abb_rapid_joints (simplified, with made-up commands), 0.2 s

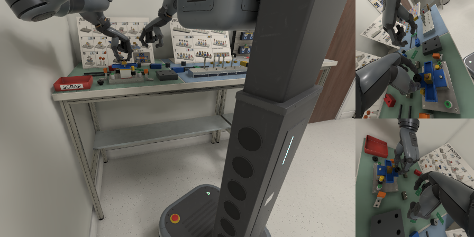R joints 100 59 -104 111 -116 39 -118, 510 -28 987, 1 1 -100, 89 46 1, 21, tips 17 21 108, 26 72 109, 6 44 75, -13 40 67. L joints 46 52 -47 100 93 -66 -43, 557 106 947, 0 0 -100, -5 100 0, 11, tips 15 -29 123, 26 -70 125, 6 -44 65, -13 -40 58. Torso joints 710. Base. Camera -278 454 1104, 68 -55 -48, -63 -78 1
T_ROB_R: MoveAbsJ [99.6,58.8,-104.4,111.0,-115.8,39.0,-117.7], v10, fine, tool0;
T_ROB_R: g_MoveTo 20.8;
T_ROB_R: Set_thumb [17.3,20.7,107.7];
T_ROB_R: Set_index [26.3,72.0,108.7];
T_ROB_R: Set_middle [5.6,44.0,74.9];
T_ROB_R: Set_ring [-13.1,40.3,66.6];
T_ROB_L: MoveAbsJ [46.0,52.2,-47.0,99.7,92.7,-66.3,-43.0], v10, fine, tool0;
T_ROB_L: g_MoveTo 11.0;
T_ROB_L: Set_thumb [14.8,-29.5,123.1];
T_ROB_L: Set_index [25.6,-69.7,124.5];
T_ROB_L: Set_middle [5.6,-44.2,65.0];
T_ROB_L: Set_ring [-13.3,-40.4,58.3];
Set_torso [710.0];
Set_base [0.0,0.0,0.0];

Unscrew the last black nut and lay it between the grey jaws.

T_ROB_R: MoveAbsJ [99.6,58.9,-104.4,111.1,-115.8,39.0,-117.7], v10, fine, tool0;
T_ROB_R: g_MoveTo 20.4;
T_ROB_R: Set_thumb [17.3,21.2,107.8];
T_ROB_R: Set_index [26.0,72.1,108.7];
T_ROB_R: Set_middle [5.6,44.0,75.0];
T_ROB_R: Set_ring [-13.1,40.3,66.7];
T_ROB_L: MoveAbsJ [53.0,44.4,-47.8,85.6,102.7,-83.1,-71.3], v300, fine, tool0;
T_ROB_L: g_MoveTo 10.6;
T_ROB_L: Set_thumb [14.6,-29.4,123.0];
T_ROB_L: Set_index [25.4,-69.4,124.4];
T_ROB_L: Set_middle [5.6,-44.2,65.1];
T_ROB_L: Set_ring [-13.3,-41.2,57.5];
